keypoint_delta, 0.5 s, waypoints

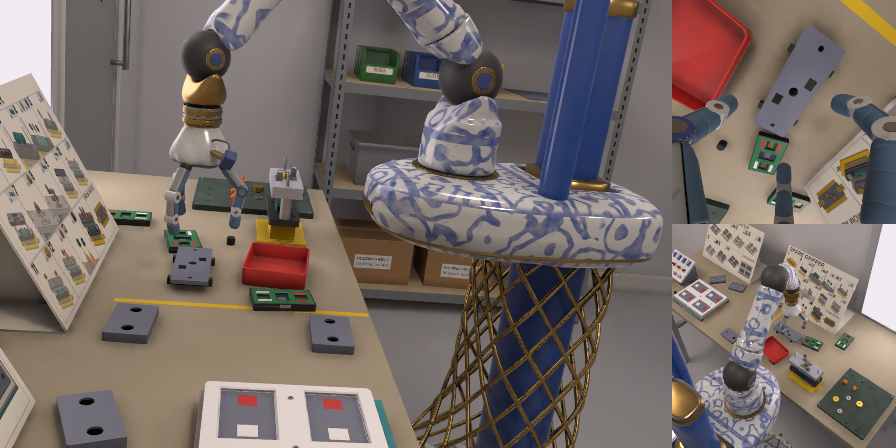R -180 352 1127, 1 100 1, -99 1 -11, 101, tips 0 -58 147, 51 30 146, -51 29 147. Base. Camera 426, 3 29 96, 99 -12 0

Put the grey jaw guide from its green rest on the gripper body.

R487542475502500500493498498t500500500i500500500m500500500
